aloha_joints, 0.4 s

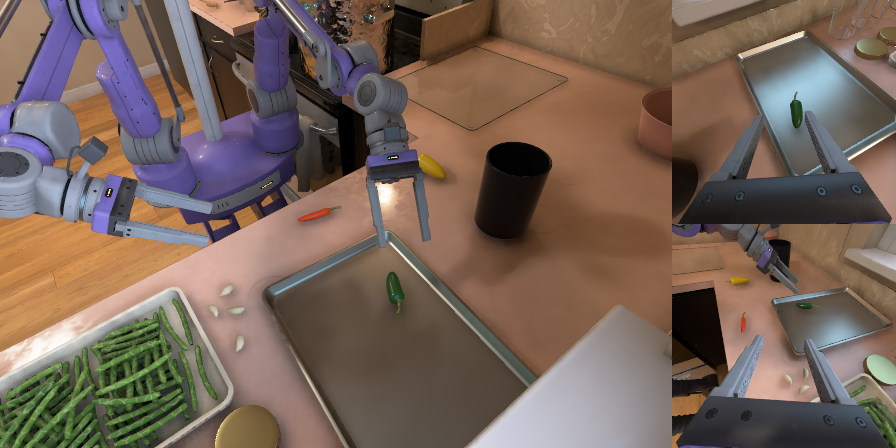R joints 29 5 95 64 88 84, 466 -208 156, 38 77 -50, 89 -46 -3, 59. L joints -4 14 98 30 37 139, 632 52 84, 68 -37 -63, -47 -88 0, 60. Torso joints 255. Camera 959 -267 570, -61 36 -70, 58 81 -8
[-0.077, 0.236, 1.707, 0.532, 0.644, 2.422, 0.76, 0.504, 0.094, 1.651, 1.119, 1.542, 1.460, 0.74, 0.255]

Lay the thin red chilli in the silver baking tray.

[0.079, 0.089, 1.607, 0.651, 0.704, 2.280, 0.89, 0.286, -0.058, 1.712, 0.995, 1.345, 1.556, 0.66, 0.255]
